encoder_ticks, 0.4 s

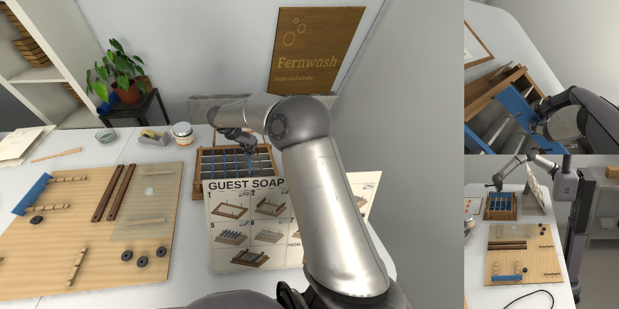R joints 127 -4 25 73 128 86 -47, 534 -111 107, -7 -6 -100, -5 -100 6, 0, tips 13 34 104, 20 46 105, 6 46 105, -8 36 47. Torso joints 844. Base. Head -6 49. Camera 129 -8 564, 66 -6 -75, -10 -100 0
3493,2000,2334,2883,3506,3026,1509,0,13,34,104,20,46,105,6,46,105,-8,36,47,844,0,0,2048,1984,2602

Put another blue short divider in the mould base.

3486,1997,2331,2880,3503,3027,1512,0,14,47,99,18,38,102,5,40,101,-8,36,47,844,0,0,2048,1984,2602
